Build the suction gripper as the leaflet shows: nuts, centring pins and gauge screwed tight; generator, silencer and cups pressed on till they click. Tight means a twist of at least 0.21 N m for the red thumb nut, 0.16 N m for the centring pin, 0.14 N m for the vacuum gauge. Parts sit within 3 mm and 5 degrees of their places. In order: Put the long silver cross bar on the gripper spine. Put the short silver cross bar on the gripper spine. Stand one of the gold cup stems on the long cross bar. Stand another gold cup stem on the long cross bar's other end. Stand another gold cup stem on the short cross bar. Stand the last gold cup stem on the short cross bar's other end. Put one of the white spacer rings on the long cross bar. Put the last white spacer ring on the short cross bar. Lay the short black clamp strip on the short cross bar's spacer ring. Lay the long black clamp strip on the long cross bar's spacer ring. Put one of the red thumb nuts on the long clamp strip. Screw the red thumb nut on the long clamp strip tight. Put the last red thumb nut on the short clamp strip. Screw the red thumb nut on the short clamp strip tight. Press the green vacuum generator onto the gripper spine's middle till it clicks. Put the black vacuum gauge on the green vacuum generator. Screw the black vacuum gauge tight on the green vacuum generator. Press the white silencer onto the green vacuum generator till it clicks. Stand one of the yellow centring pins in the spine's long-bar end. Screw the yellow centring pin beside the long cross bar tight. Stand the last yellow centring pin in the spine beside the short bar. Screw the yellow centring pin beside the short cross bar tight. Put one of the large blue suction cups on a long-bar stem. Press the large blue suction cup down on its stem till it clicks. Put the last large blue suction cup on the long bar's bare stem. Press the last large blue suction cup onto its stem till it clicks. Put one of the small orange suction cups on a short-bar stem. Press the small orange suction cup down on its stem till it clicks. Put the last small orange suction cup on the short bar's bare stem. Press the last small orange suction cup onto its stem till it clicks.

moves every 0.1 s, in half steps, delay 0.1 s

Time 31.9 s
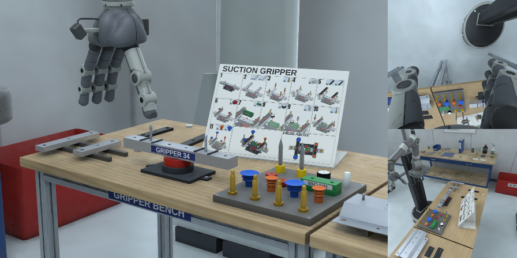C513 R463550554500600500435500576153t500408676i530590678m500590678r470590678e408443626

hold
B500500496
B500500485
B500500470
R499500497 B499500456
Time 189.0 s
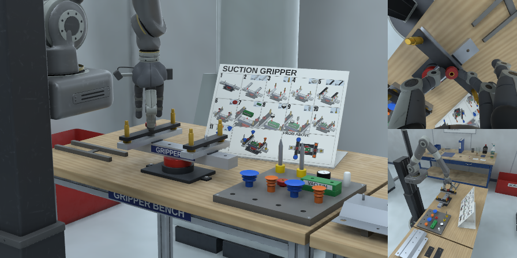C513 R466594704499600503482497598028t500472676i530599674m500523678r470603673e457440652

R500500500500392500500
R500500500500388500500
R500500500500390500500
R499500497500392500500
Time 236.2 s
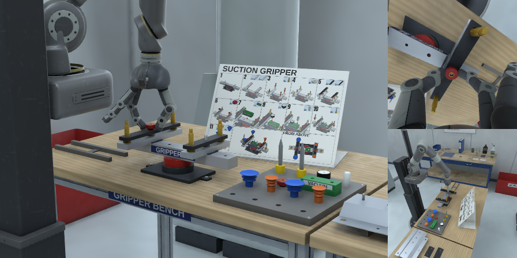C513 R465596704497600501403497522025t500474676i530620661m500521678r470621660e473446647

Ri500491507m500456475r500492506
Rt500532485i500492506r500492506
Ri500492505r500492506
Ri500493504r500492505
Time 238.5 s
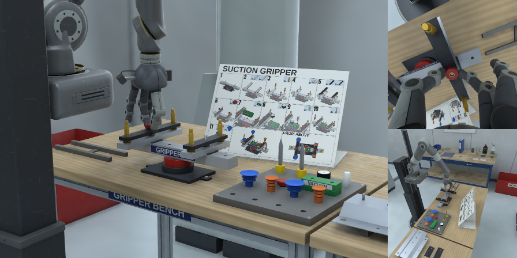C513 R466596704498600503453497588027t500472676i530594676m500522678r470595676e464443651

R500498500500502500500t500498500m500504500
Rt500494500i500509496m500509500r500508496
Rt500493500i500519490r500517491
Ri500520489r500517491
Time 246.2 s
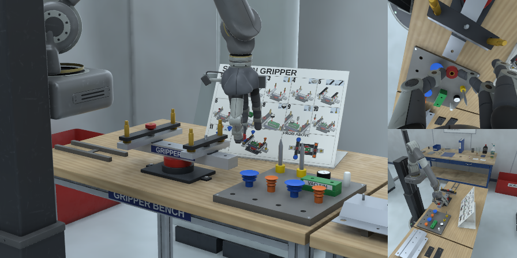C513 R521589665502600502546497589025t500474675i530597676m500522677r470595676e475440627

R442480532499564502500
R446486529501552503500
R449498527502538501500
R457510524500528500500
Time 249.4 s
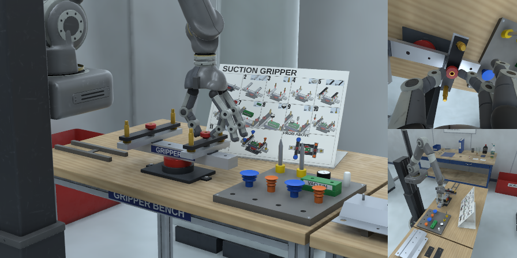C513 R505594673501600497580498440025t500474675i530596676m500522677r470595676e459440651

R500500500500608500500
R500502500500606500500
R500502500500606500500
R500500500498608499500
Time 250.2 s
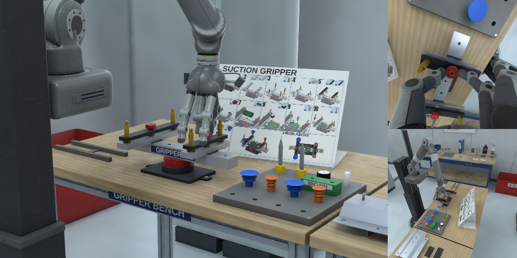C513 R505594673497600498461497408025t500474675i530596676m500522677r470595676e452444662

hold
Rt500514495m500479492
Rt500505499m500493498
R500500500500498500500t500499500m500501500
Rt500498500m500502500
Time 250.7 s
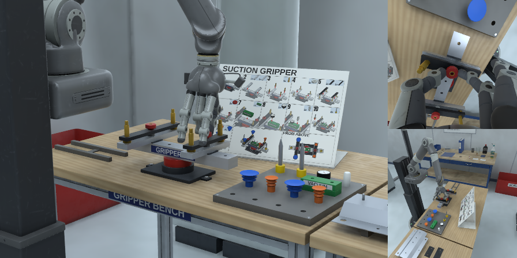C513 R505594673497600498462497408026t500474676i530596676m500523678r470595676e452444661

R500502500500490500500t500497500m500502500
R500502500500452500500
R500500500500410500500t500498500
R501500498501392498500t500499500
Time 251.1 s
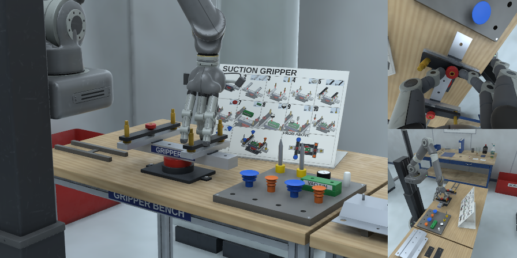C513 R505594673498600498487497401032t500471676i530596676m500526678r470595676e454443659

R500500500501388498500t500501500i500502499m500501500r500502499
R500500500500390500500t500501500i500515492m500502500r500515492
R500500500500390500500t500500499i500516491r500515492
R500500500501390498500t500499500i500514491r500517490
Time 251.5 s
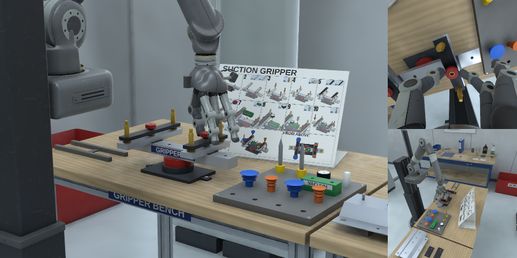C513 R506594673501600497567497426033t500471676i530604673m500527678r470602673e459441652

R500500500500388500500i500508494
R500500500500388500500
R502500501502390501500i500507495r500506495
R500500500502390501500i500506495r500506495
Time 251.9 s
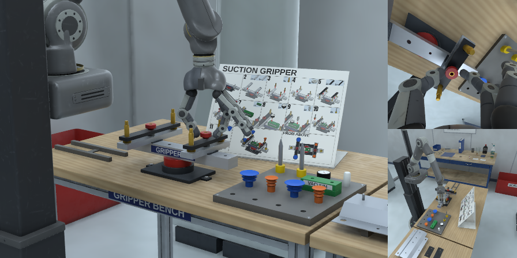C513 R506594674503600500600497505034t500470676i530614665m500527678r470614665e465439644

R500498500502398501500i500507495r500507495
R500498500500438500500
R500500500500480500500
hold
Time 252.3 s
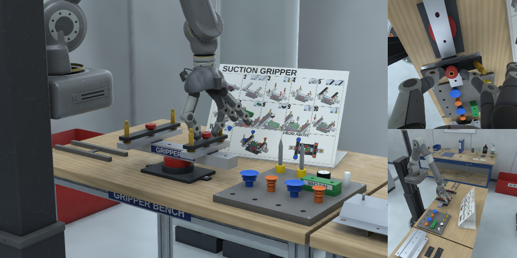C513 R506594674503600502579497561035t500470676i530622659m500527678r470623659e468439639

hold
Rt500504500i500502498m500496500r500502498
R500500500500504500500
Rt500504500m500496500
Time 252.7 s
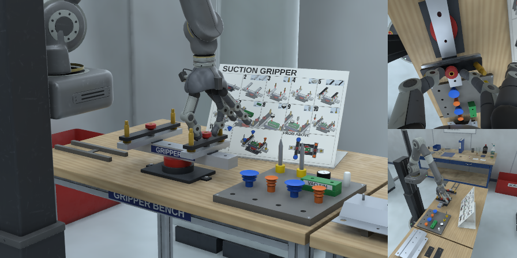C513 R506594674503600502579497561032t500471676i530623659m500526678r470623659e468439639

R500500500500510500500t500503499i500500499m500495498r500500499
R500500500500548500500t500509497i500494505m500486495r500495504
R500500500500588500500t500516494i500493506m500476490r500493506
R500500500500606500500t500518493i500492506m500475489r500492506
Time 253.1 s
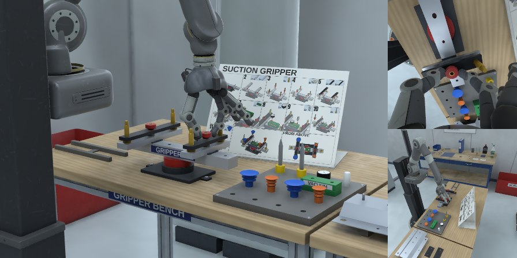C513 R506594673503600501593497537027t500473675i530621660m500522677r470621659e465439642

R500500500500612500500t500519493i500492506m500474489r500492506e474504534
R500498500500612500500i500492506r500492506
R500498500498610499500i500492505r500492505
R500500500498610499500i500492505r500492505
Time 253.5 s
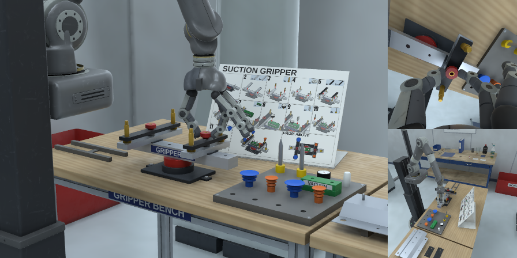C513 R506594673502600499588497454025t500474675i530612667m500522677r470612667e459440651

R500500500501612498500i500492505r500492505
R501498498501612498500i500492505r500492505
R500498500498612499500i500492504r500492505e474512534
R500500500498612499500i500493503r500493504
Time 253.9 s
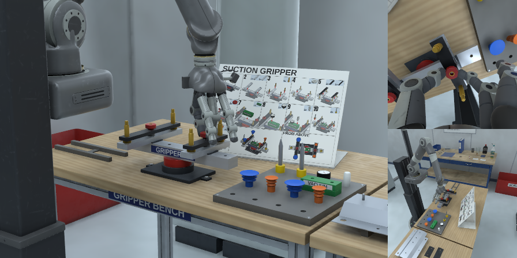C513 R505594673501600497521497402025t500474675i530602673m500522677r470602673e454443659

R500500500500602500500
R501498498500562500500i500496502
R501498498500520500500
hold
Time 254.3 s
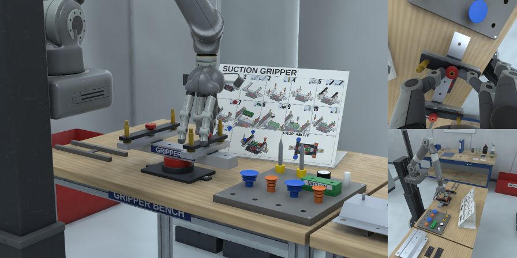C513 R505594673499600497461497408025t500474675i530596676m500522677r470597676e450445663

hold
Rt500509497m500487495
R501498498500490500500t500501500i500501500m500499500
R501498498500450500500t500498500m500501500
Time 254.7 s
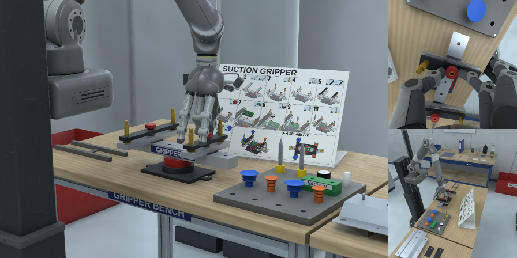C513 R505594673499600497464497407026t500473675i530595676m500522677r470597676e451444663

R501500498500408500500t500498500m500502500
R501500498500392500500
R500500500500388500500
R500498500500388500500
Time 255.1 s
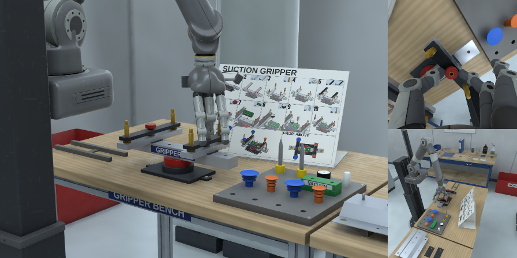C513 R506594673502600497540496408031t500471675i530596676m500524677r470597676e455442656

R500500500500388500500
R500500500500390500500
R500500500499390502500t500501499
R500498500499390502500
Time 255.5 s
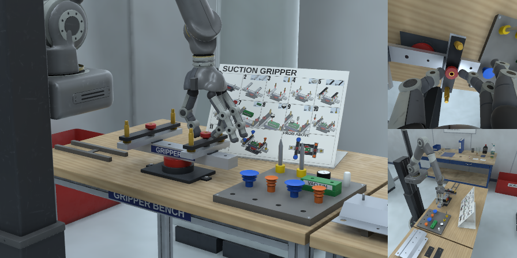C513 R506594673504600499596496472031t500471675i530596676m500525677r470597676e461440648

R502498501502390501500
R500500500502388501500
R500500500500396500500
R500500500500438500500
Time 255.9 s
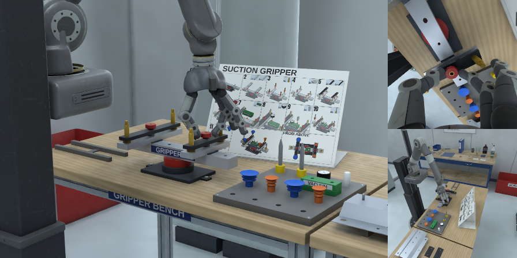C513 R506594674503600502584496554031t500471675i530596676m500525677r470597676e467439640

hold
R500500500t500501500
hold
Rt500498501i500529480m500498501r500528481
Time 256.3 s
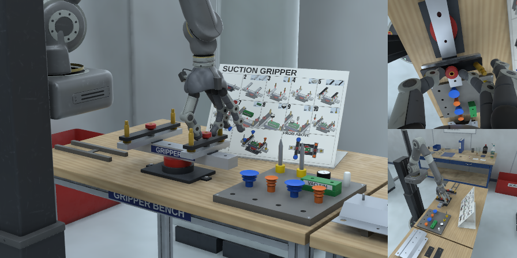C513 R506594674503600502580496560031t500471675i530596676m500525677r470597676e468439639

Rt500504499i500527483m500492498r500525483
Rt500511497i500516490m500482494r500514490
R500500500500502500500t500518494i500494504m500474489r500497502
R500500500500510500500i500492506r500492506
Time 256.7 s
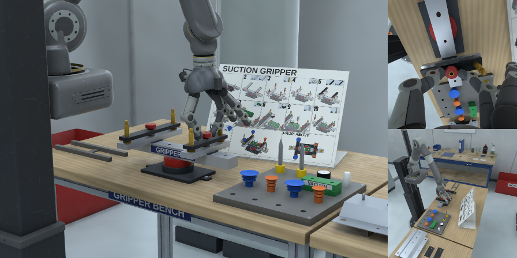C513 R506594674503600502580496560026t500472675i530617664m500521677r470617663e468439639

R500500500500548500500t500518494i500492506m500475489r500492505
R500500500500588500500i500492505r500492505e482500524
R500500500500608500500i500492505r500492505
R500500500500612500500i500492505m500474489r500492505
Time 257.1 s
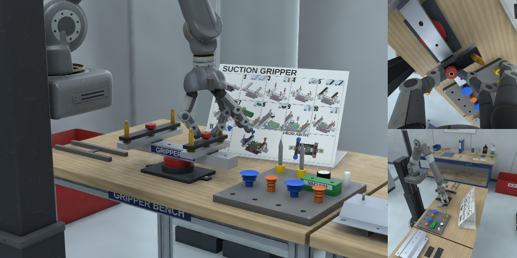C513 R506594673503600500600497506026t500473675i530606671m500521677r470607670e464439644

R500498500500612500500i500492504r500492505
R498500499500610500500r500491504
R498500499500610500500
R498500499498610499500i500496502r500495502
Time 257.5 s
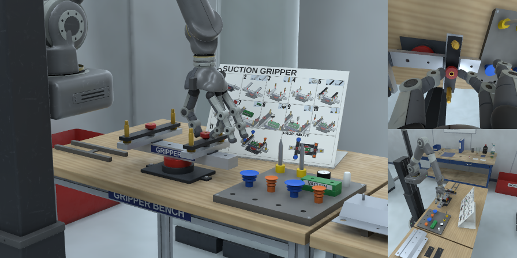C513 R506594673502600498569497427025t500473675i530598675m500521677r470597675e458441652

R498500499498610499500
R498500499500612500500
R500500500500612500500
R500498500498602499500
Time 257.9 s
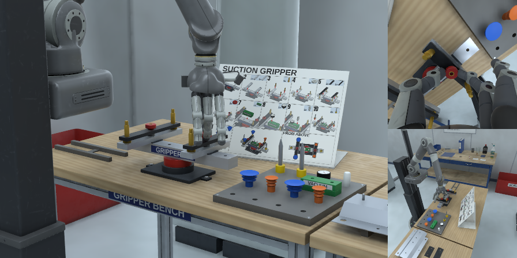C513 R505594673499600497488497401025t500473675i530595676m500521677r470595676e452444661

R500500500498562499500
R500500500500520500500e500500500
hold
hold
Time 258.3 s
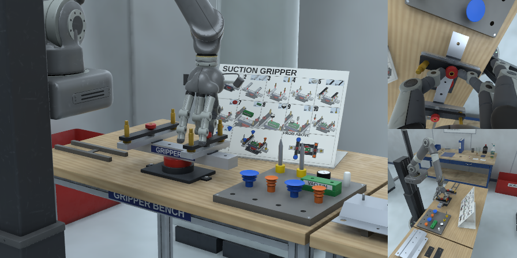C513 R505594673498600497461496408025t500473675i530595676m500521677r470595676e450445663

Rt500513496i500499500m500480493
R500498500500490500500t500504499i500499500m500493498
R500498500500450500500t500499500i500501500m500501500
R500500500500408500500t500498500i500501500m500501500
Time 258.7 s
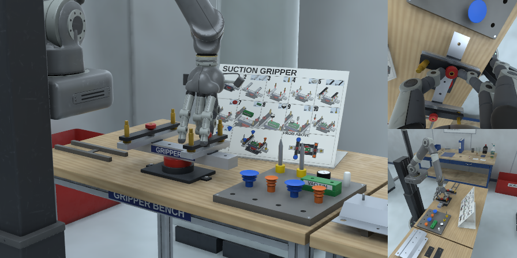C513 R505594673499600496477496403028t500472675i530595676m500523677r470595676e451444662

R501500498500392500500
R503500499500390500500
R502500501502388501500
R500500500502388501500
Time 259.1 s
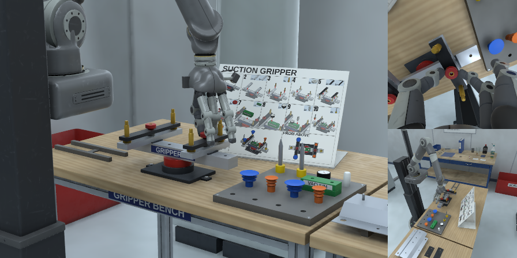C513 R506594673502600497559496419030t500470675i530596676m500524677r470595676e457441654

R500498500500388500500
R500498500500390500500m500499499
R499500502500390500500
R499500502500388500500
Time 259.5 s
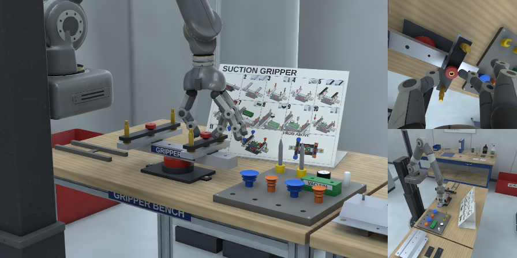C513 R506594674504600500600496494030t500470675i530596676m500524677r470595676e462439646

R500500500499390502500t500501500
R500500500499398502500t500502500
R500500500502438501500
R500500500502480501500t500502500
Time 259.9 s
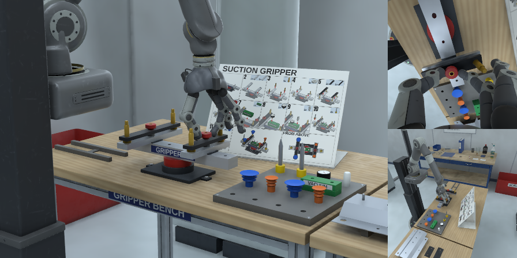C513 R506594674503600502580496560030t500471675i530596676m500524677r470595676e468439639

hold
Rt500503499m500499500
Rt500502500i500529481m500498500r500529481
Rt500509498i500524485m500487497r500524486
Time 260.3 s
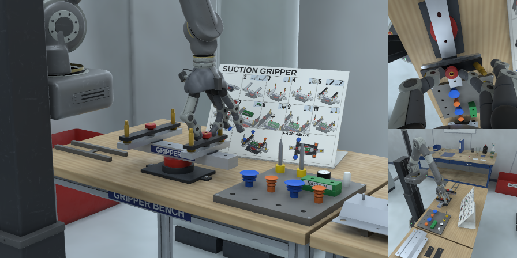C513 R506594674503600502579496561029t500471675i530601674m500524677r470600674e468439639

R500500500500502500500t500515495i500512492m500477491r500513493
Rt500518494i500498501m500474489r500493505
R500500500500510500500t500519494i500495504m500474489r500492506
R500498500500548500500t500518494i500499501r500492505e490500511
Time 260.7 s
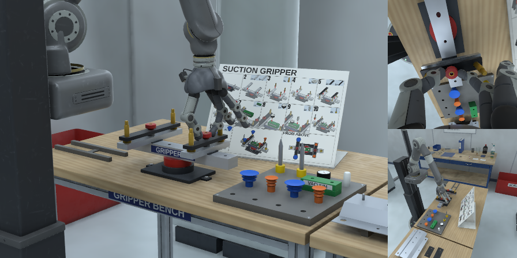C513 R506594674503600502582496557025t500473675i530609669m500521676r470610668e468439639

R501498498500588500500i500499500r500492505
R501500498500606500500r500492505
R501500498500610500500i500499501r500492504
R501498498498612499500i500494503
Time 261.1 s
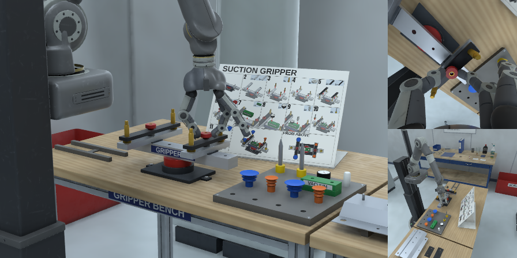C513 R506594673503600500599497485025t500473675i530608670m500521677r470602673e463440646

R500498500498612499500
R498500499500612500500i500496502r500495502
R499500497500612500500i500495502
R498500499498610499500i500495503
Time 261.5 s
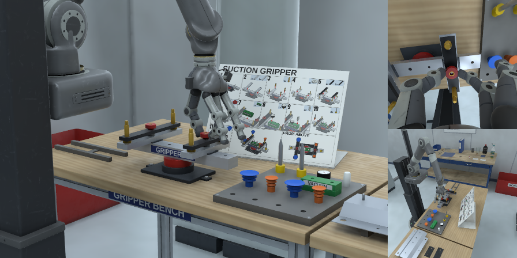C513 R506594673501600497551497414025t500473675i530602673m500521677r470596675e456441655

R498500499498610499500
R498500499500610500500i500495502e478512532
R498498499500604500500i500498500
R500500500498564499500
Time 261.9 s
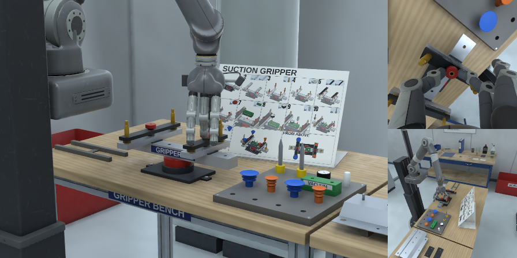C513 R505594673498600497469497405025t500473675i530595676m500521677r470595676e451444662

Ri500499500
hold
hold
Rt500509497m500487495
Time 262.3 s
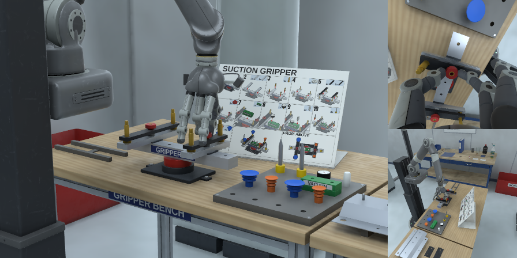C513 R505594673499600496462496408025t500473675i530595676m500522677r470595676e450445664

R500498500500490500500t500501500i500501500m500499500
R500498500500452500500t500498500m500501500
R501500498500410500500t500498500m500501500
R501500498502390501500
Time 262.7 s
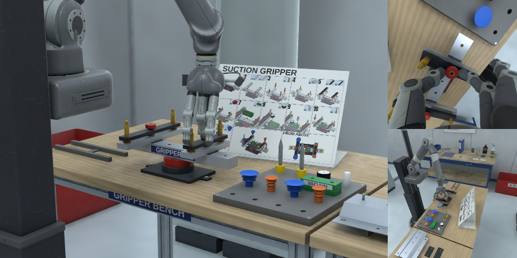C513 R505594673500600496497496400030t500471675i530596676m500524677r470595676e452443660

R500500500502388501500
R500498500500390500500
R500498500500388500500
R500500500500388500500e532490458
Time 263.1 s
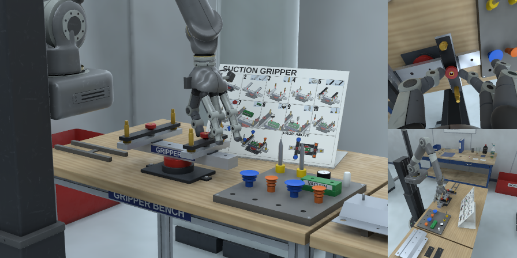C513 R505594673503600498575496434031t500470675i530596676m500524677r470595676e458440652

R502500501500388500500t500501500
R502500501500390500500
R499498502499390502500t500502500
R499498502501390503500
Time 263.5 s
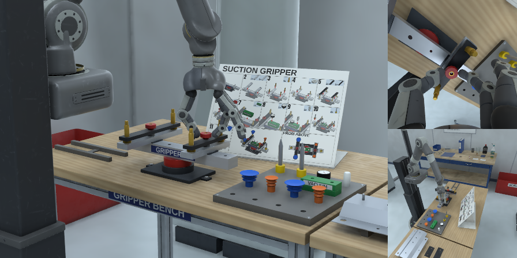C513 R506594674504600500599496515030t500471675i530596676m500524677r470595676e464439644

R500500500502398501500
R501500498500438500500
R500500500500480500500t500502499
hold
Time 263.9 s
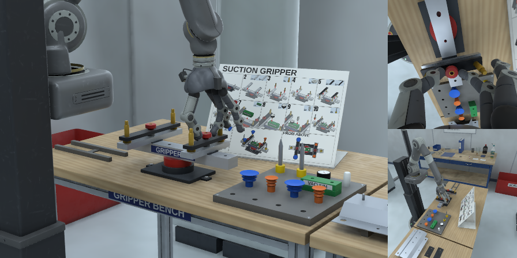C513 R506594674503600502579496561030t500471676i530596676m500524677r470595676e468439638

hold
Rt500499500i500529481m500499501r500530481
R500500500500502500500t500506499i500526483m500492498r500527483
Rt500513496i500514491m500481493r500516490
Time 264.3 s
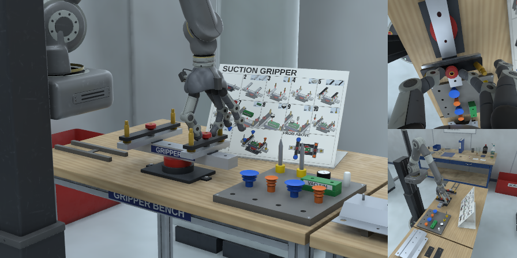C513 R506594674503600502580496560029t500471675i530616664m500523677r470616664e468439638

R500500500500510500500t500519494i500496503m500474489r500496503
R500500500500550500500i500492506
R500500500500590500500t500518494i500492506m500474490r500492506
R500500500500606500500i500492505r500492505
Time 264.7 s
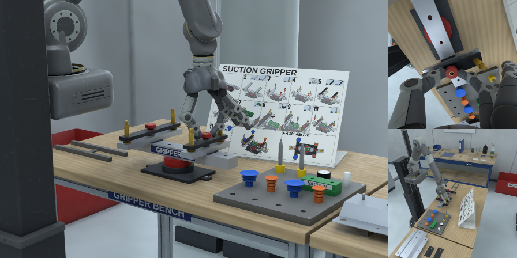C513 R506594674503600501596496527025t500473675i530612667m500522677r470612667e465439642

R501500498500610500500i500492505r500492505
R501500498500612500500i500492505m500474489r500492505
R500500500500612500500i500492504r500492504
R500500500500610500500e474508534
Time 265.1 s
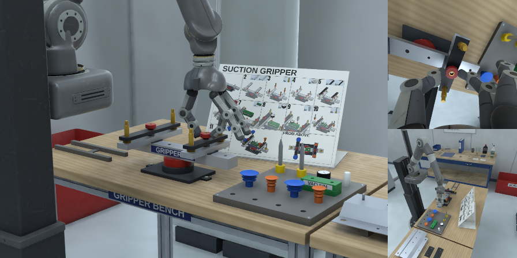C513 R506594673502600498583497444025t500473675i530603673m500522677r470603673e459440651

R500500500498610499500
R500500500498612499500i500495502r500495502
R498500499500612500500
R498500499500610500500e479512530
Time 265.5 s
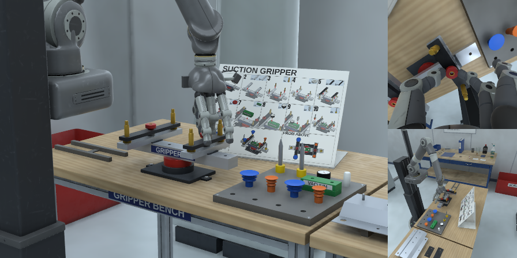C513 R505594673500600497510497401025t500473675i530596675m500522677r470597675e453443659

R500500500498602499500
R500500500498562499500
R500500500500520500500
hold
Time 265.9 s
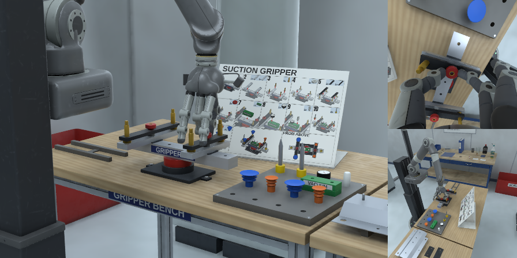C513 R505594673498600497461496408025t500474675i530595676m500522677r470595676e450445663

hold
Rt500513496m500480493
R500498500500490500500t500505499m500493498
R501498498500450500500t500499500m500501500
